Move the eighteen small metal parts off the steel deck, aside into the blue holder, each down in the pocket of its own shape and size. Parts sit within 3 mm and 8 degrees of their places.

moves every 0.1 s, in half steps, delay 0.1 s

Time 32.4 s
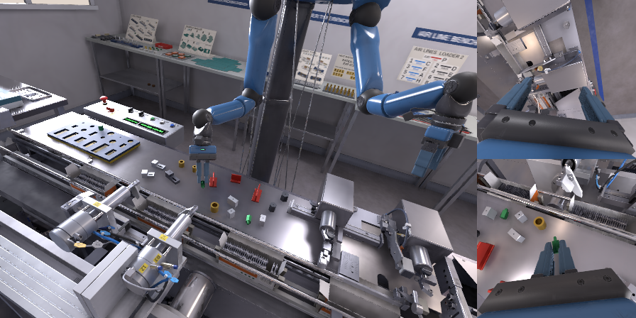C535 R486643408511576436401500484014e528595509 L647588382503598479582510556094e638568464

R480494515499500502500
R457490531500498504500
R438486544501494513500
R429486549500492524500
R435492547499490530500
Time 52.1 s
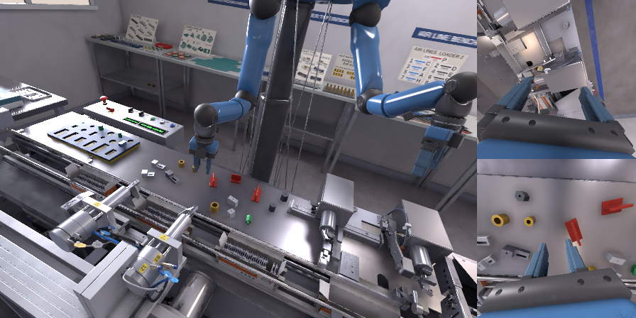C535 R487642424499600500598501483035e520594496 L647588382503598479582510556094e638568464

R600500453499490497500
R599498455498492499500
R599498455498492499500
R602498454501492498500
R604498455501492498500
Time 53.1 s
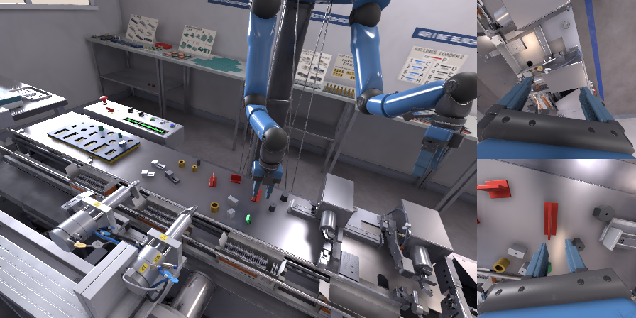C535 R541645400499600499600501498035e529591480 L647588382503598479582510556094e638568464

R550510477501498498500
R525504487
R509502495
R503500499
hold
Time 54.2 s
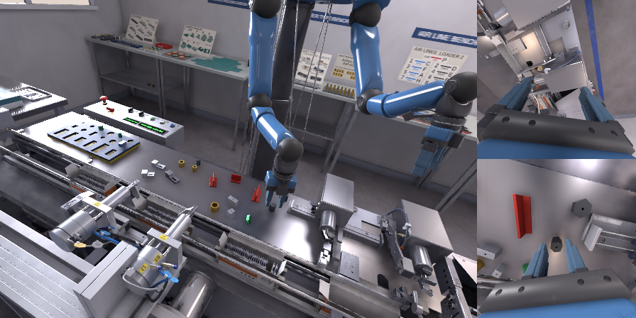C535 R551650396500600500600500498035e533589473 L647588382502598479582510556094e638568464

R499510502
hold
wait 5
R502498501500500500465
hold
hold
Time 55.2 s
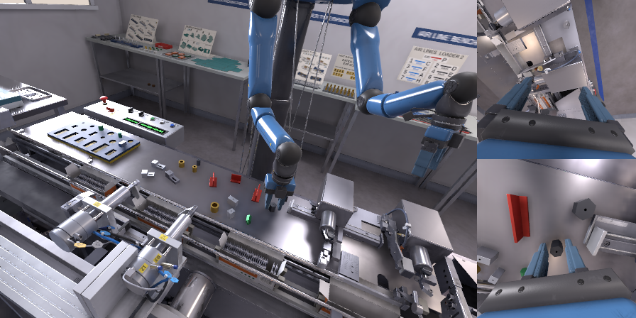C535 R551652396500600500600500498035e533589474 L647588382503598479582510556094e638568464

R500500500
hold
hold
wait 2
R500492500
R500476500
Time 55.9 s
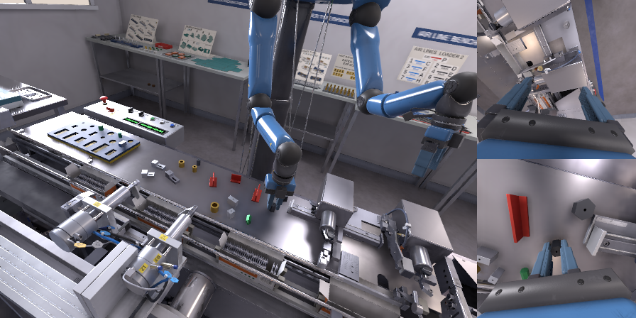C535 R551652396500600500600500498020e533589473 L647588382503598479582510556094e638568464

R500460500
R497452501
R497458501
R500474500
R502488501
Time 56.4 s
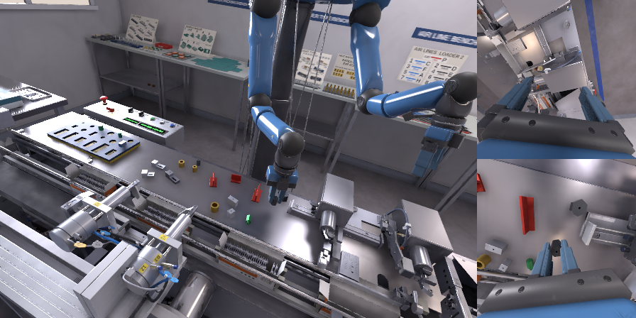C535 R551643396500600500600500498020e533589474 L647588382502598479582510556094e638568464

hold
hold
hold
B499498500
B495494500
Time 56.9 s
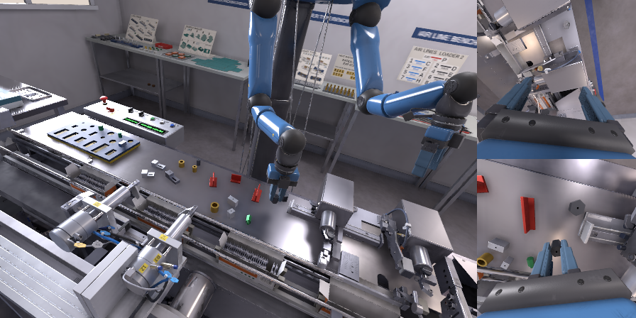C535 R551641396500600500600500498020e533589473 L647588382502598479582510556094e638568464

B490487500
B485480500
R492498503498500499500 B481473500
B477468500
B474464500
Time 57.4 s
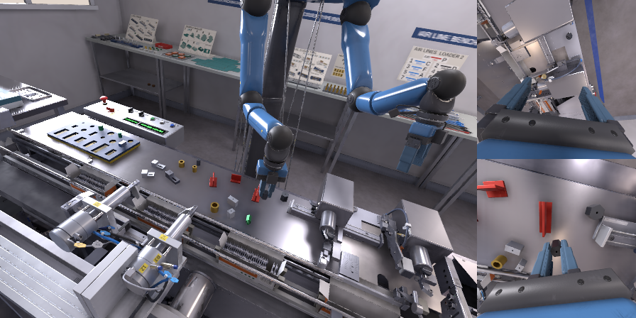C535 R540642401500600500600500498020e523589478 L636588387502598479582510556094e629568468

B471462500
B470461500
B470460500
B471461500
B473463499
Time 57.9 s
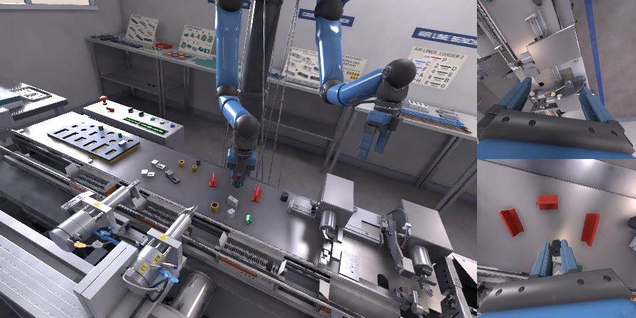C535 R515641412500600499600500498020e500589489 L611588398502598479582510556094e605568479

R500498500 B475466499
B478470500
B483476500
B488483500
B492490500
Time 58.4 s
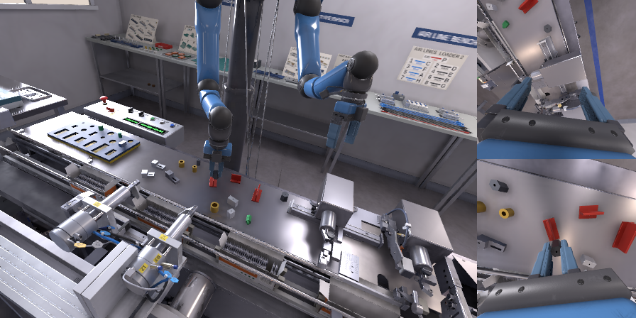C535 R496641421500600499600500497020e480589498 L592587407503598479582510556094e585568488

hold
hold
hold
hold
hold
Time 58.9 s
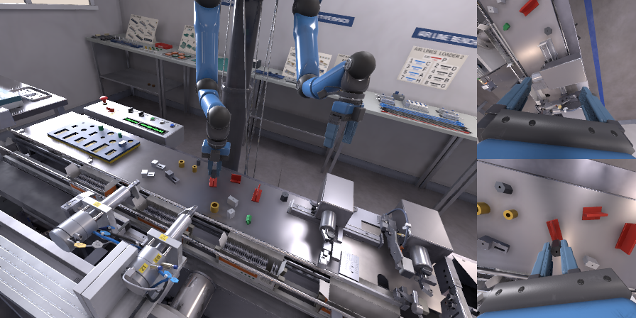C535 R495641422500600499600500497020e477589500 L591588407502598479582510556094e582568490

hold
hold
hold
hold
R497498501
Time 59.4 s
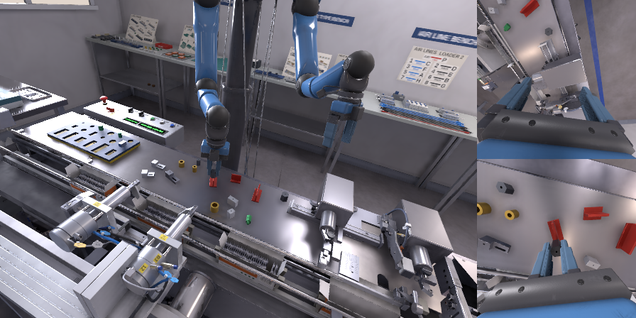C535 R494641422500600499600500497020e477589500 L591587408503598479582510556094e582568490

R476496509
R451492522
R424490532
R408488539
R401490545499498502500
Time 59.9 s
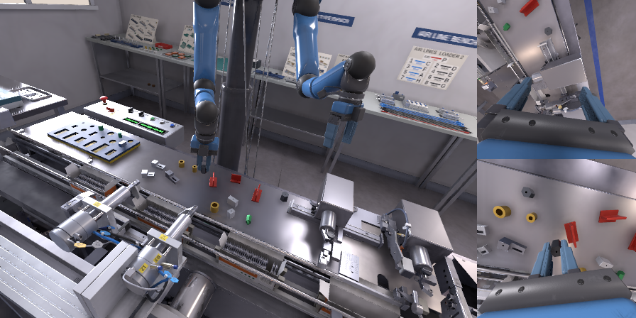C535 R482640427500600499600500497020e473591505 L591588407502598479582510556094e582568490

R400494547498496504500
R401496545
R401496545500498504500
R400498547500496504500
R401500545500496504500
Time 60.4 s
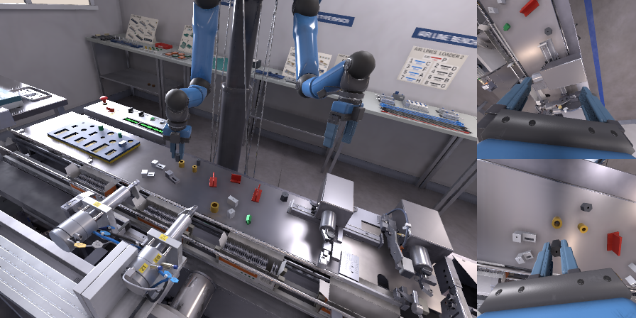C535 R455638439499600498600501500020e468594517 L591588408502598479582510556094e582568490

R397500543500498504500
R395500543500498504500
R396500541500496504500
R399500540502496505500
R399500540502498505500
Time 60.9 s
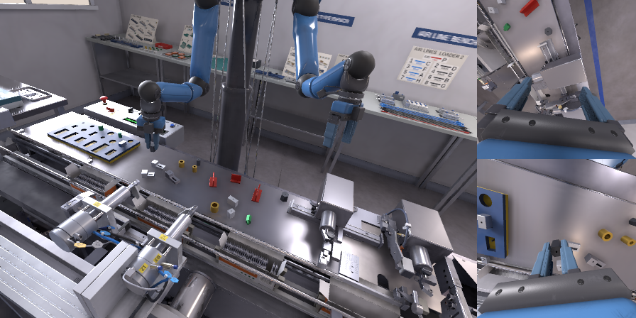C535 R427639451496600498600504503020e465594523 L591588408502598479582510556094e582568490

R398500542502498505500
R399500544502498505500
R399500544502498505500
R397500543503496503500
R395498543503496503500
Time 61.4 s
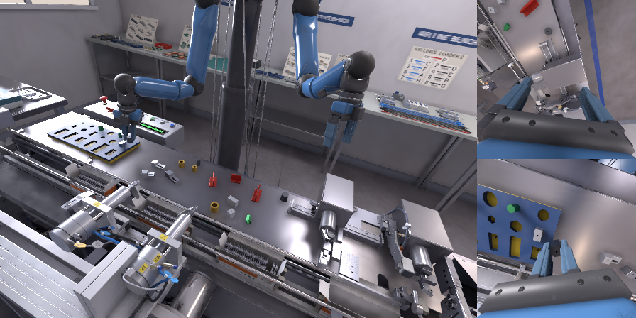C535 R400639463493600499600507506020e460594521 L591588408502598479582510556094e582568490

R393498542505498504500
R393498542505498504500
R395498543505496504500
R398498542
R400498542505498502500
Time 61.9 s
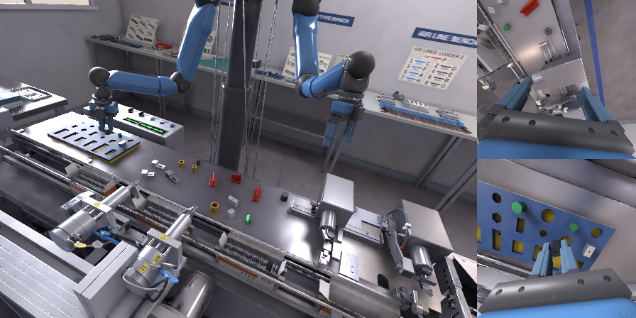C535 R371639475491600502599509509020e446590516 L591588408502598479582510556094e582568490

R399500544505498502500
R398502542
R403504540501498503500
R422510533
R445516524502500501500
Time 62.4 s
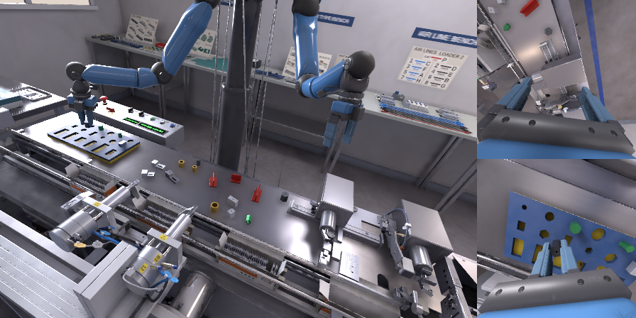C535 R345640487490599505599510511020e427582514 L591588408502598479582510556094e582568490

R471514511
R490510502
R501506498
R501504498
R500502500
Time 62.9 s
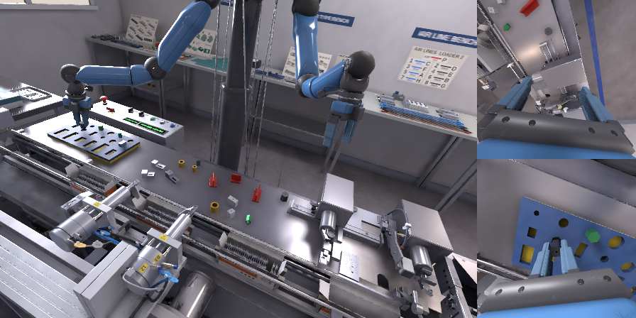C535 R339644489490599505599510511020e420578513 L591588408502598479582510556094e582568490

hold
hold
hold
R497504501
R495512502501500503500
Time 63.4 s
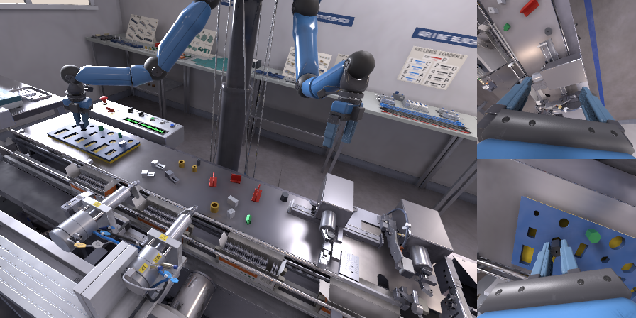C535 R339644489490599505599510511020e420578513 L591587408503598479582510556094e582568490

R497512501
R500508500
R503504499
R505504498499500497500
R503510499495500487500
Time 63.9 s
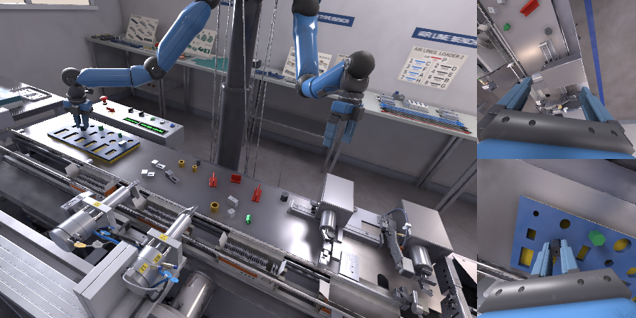C535 R339647489489599506599511511020e420578513 L591588408502598479582510556094e582568490

R497516501492500479500
R497512501494500484500
hold
hold
R500500500499500502500
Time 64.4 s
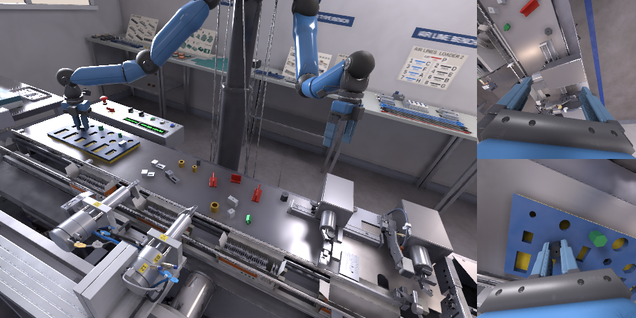C535 R338649489500600501599500511020e412572513 L591587408502598479582510556094e582568490

hold
hold
R500502500500500500515
R500502500500500500511
hold
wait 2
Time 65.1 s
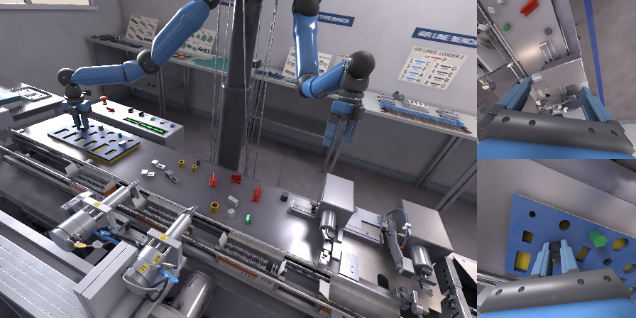C535 R339649489499600501599501511026e413572513 L591588408502598479582510556094e582568490

hold
R500494500
R502478501
R508464497
R531466485
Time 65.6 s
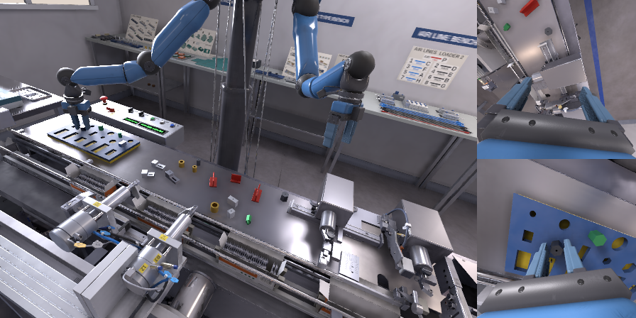C535 R339648489499600501599501511031e413573513 L591588408503598479582510556094e582568490

R559476472500498500500
R582482460501496498500
R594484452501494498500
R597488450500490500500
R599492450500488500500
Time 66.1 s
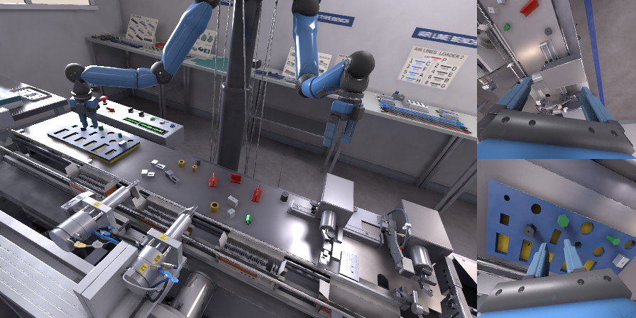C535 R355641480499600501599501513031e428583513 L591588408503598479582510556094e582568490

R598494452499486497500
R598496452499484497500
R600500449500484500500
R603502446500484500500
R601500447499484497500
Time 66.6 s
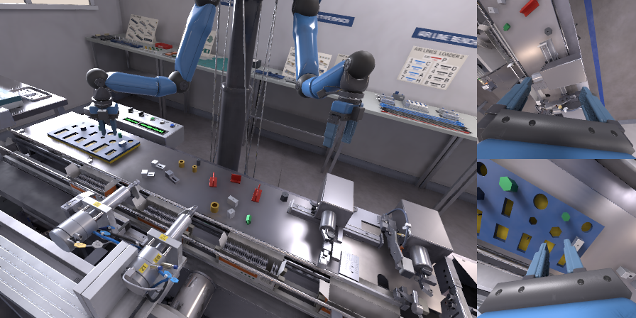C535 R382639467498600501596501527031e446590514 L591587408503598479582510556094e582568490

R600500449499484497500
R600502453499484497500
R599504455498484499500
R598504452498486499500
R599502450501486498500
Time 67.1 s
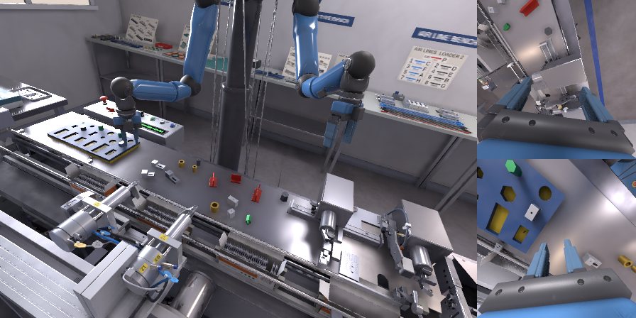C535 R409639453499600500591501541031e458593516 L591588408503598479582510556094e582568490

R597500450501484498500
R597500450498484499500
R598500448498484499500
R598500448499484497500
R598498448499484497500
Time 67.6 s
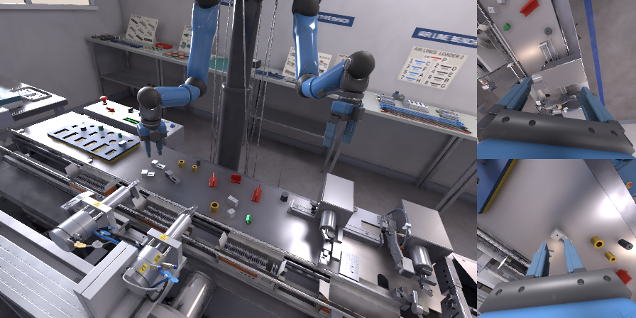C535 R437640439498600500584501554031e463593514 L591588408503598479582510556094e582568490

R600498449499484497500
R598498448498484499500
R596500447498484499500
R598500448501486498500
R598498448501486498500
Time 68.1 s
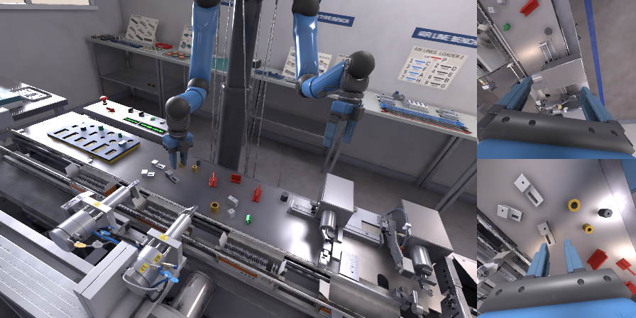C535 R463640425499600500575501566031e468590504 L591588408503598479582510556094e582568490

R597502450499484497500
R599508450499484497500
R597512451498486499500
R597514451498486499500
R597518451498488499500
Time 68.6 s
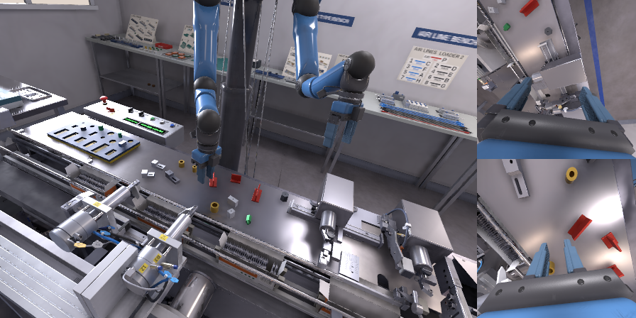C535 R490641411499600500565500576031e477584490 L591588408503598479582510556094e582568490

R592520452500492500500
R577518460
R558514469499498497500
R532510482
R512502492
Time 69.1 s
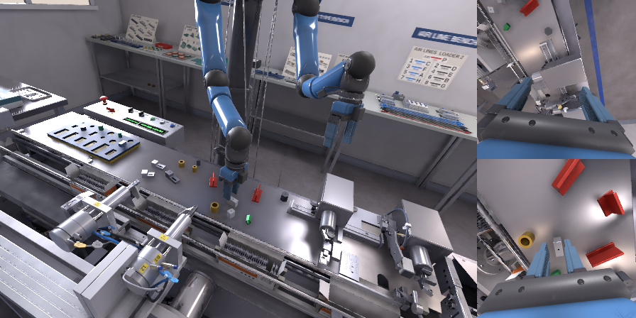C535 R513647399499600500560500580031e489571473 L591588407502598479582510556094e582568490

R503500499
hold
hold
hold
hold
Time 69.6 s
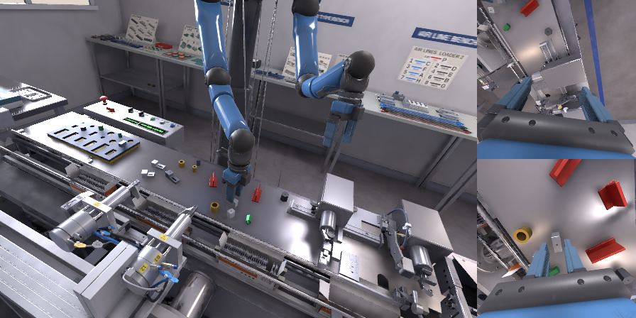C535 R515647398500600500560500580031e490569472 L591587408503598479582510556094e582568490

hold
hold
hold
hold
R498512504
R498524504500502500500
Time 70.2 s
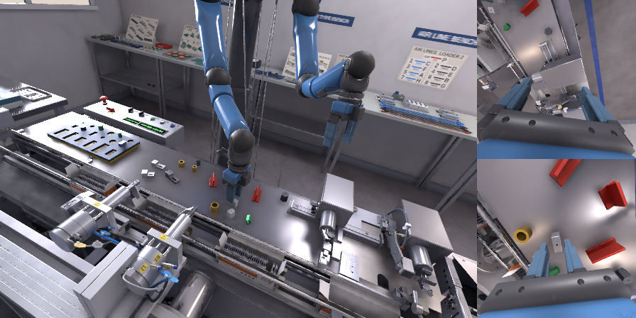C535 R514648398500600500560500580031e490569472 L591588408502598479582510556094e582568490

R499524502
R500516500
R500508500
hold
hold
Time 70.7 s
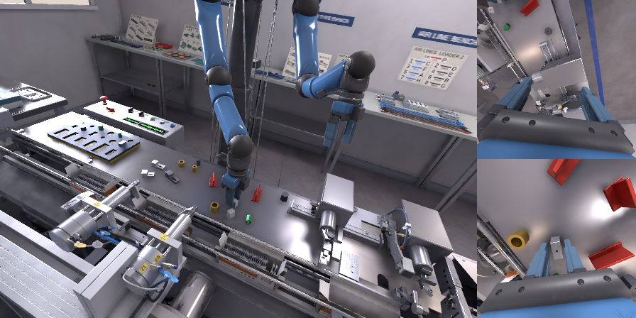C535 R514652398500600500560500580031e490568470 L591588408502598479582510556094e582568490

R499498502500500500469
hold
R500500500
hold
hold
hold
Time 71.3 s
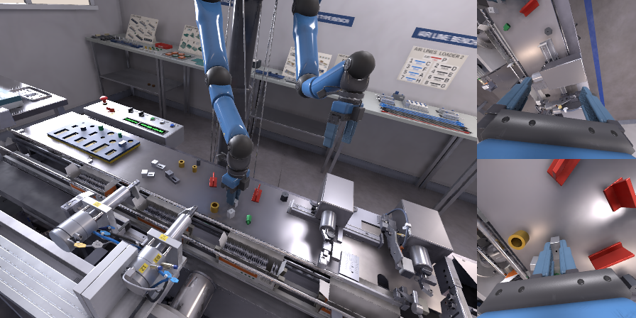C535 R514652399500600500560500580016e490568470 L591588408502598479582510556094e582568490

R500496500
R499484502
R499470502
R497458501
R497454501
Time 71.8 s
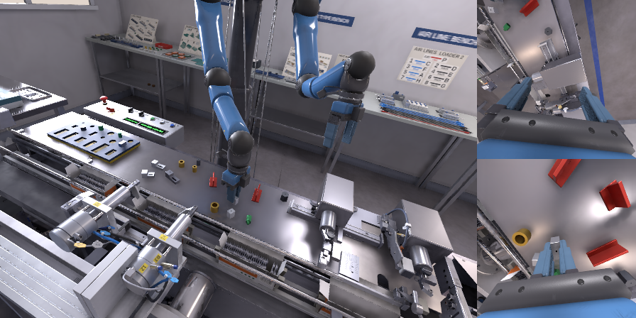C535 R514648399500600500560500580016e490570472 L591588408502598479582510556094e582568490

R499468502
R500484500
R500494500
hold
hold
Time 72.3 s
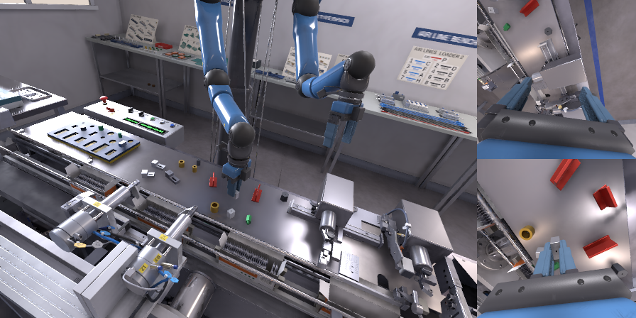C535 R514642399500600500560500580016e489571474 L591588408502598479582510556094e582568490

R477496512
R451492526
R425492541500506500500
R408490548502510501500
R402490552502516501500
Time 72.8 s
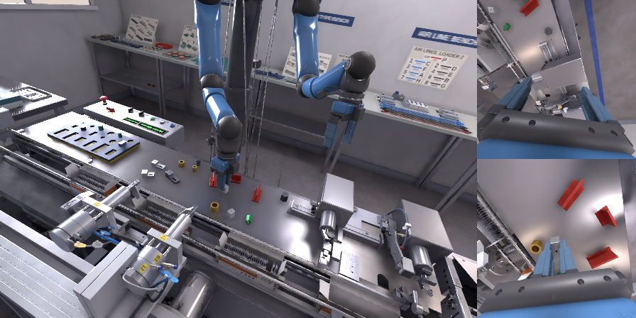C535 R502640405500600500563500578016e483578481 L591588408502598479582510556094e582568490

R402490552502522501500
R400496551502526501500
R398500551504526500500
R398500551504528500500
R401500550502528501500
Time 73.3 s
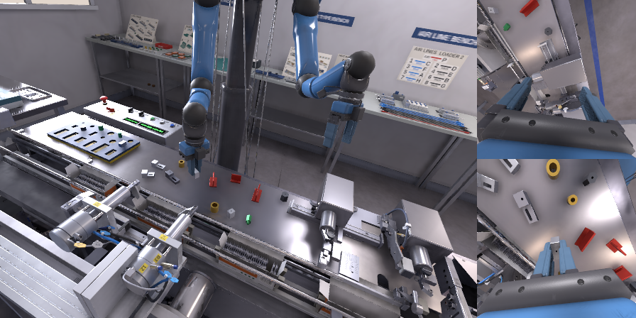C535 R474639419501600502578498563016e472588497 L591588408502598479582510556094e582568490

R401500550502528501500
R403500550503528499500
R404498553503528499500
R401498554503528499500
R402498552503528499500
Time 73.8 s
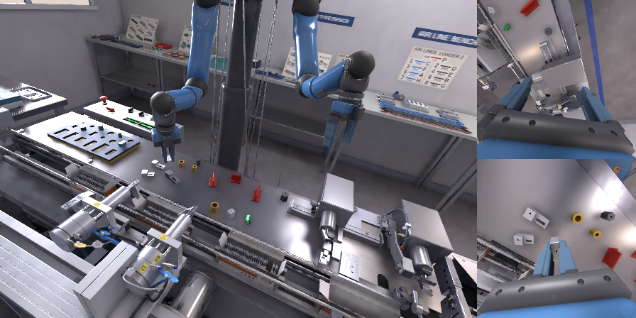C535 R448639433503600503592496540016e465591508 L591588408502598479582510556094e582568490

R402500552503528499500
R400500551502526501500
R401500550502526501500
R402500548503528499500
R402500548503528499500
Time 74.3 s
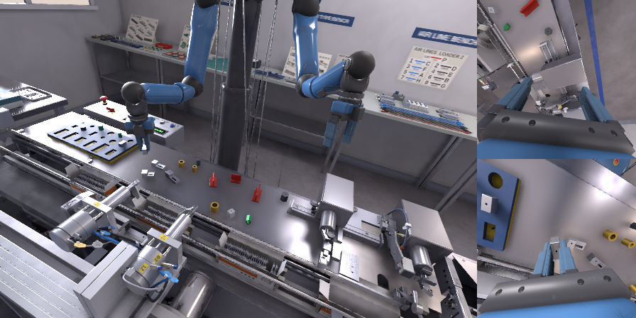C535 R421639448506600503599494514016e459592513 L591588408502598479582510556094e582568490

R403498550503528499500
R404498553501528498500
R402498552500526500500
R400500551500526500500
R400500551501528498500
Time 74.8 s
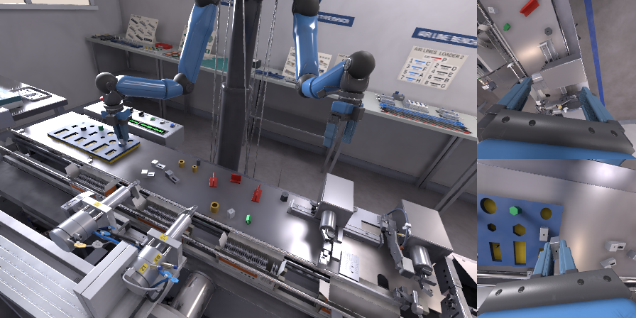C535 R394639462508600502599492488016e450591513 L591588408502598479582510556094e582568490

R400502551501528498500
R403504550503526499500
R404506551502524501500
R403506550500518500500
R407508546500512500500
